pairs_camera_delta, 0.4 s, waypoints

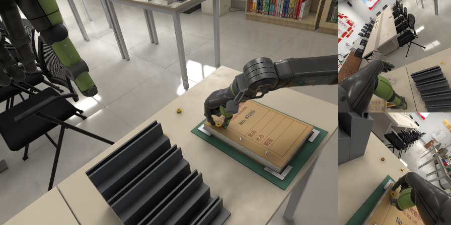R 152 33 710, 17 73 66, -78 -31 54, 10, tips 12 30 125, 18 65 125, 7 45 69, -10 42 61, -22 41 56. L -130 -42 256, 17 73 66, 83 26 -49, 96, tips 15 12 123, 21 -106 124, 4 -106 125, -13 -107 122, -28 -104 102. Camera 567, -16 -73 -66

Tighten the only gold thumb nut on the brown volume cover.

R: position x=+0 y=+0 z=+0 grip=-10 thumb thumb_x=-4 thumb_y=+13 thumb_z=-1 index index_x=+7 index_y=-13 index_z=-3 middle middle_x=+0 middle_y=+0 middle_z=-1 ring ring_x=+0 ring_y=+0 ring_z=+0 little little_x=+0 little_y=+0 little_z=+0 | L: position x=+0 y=+0 z=+0 rotation rx=+0.1 ry=+0.0 rz=+0.0
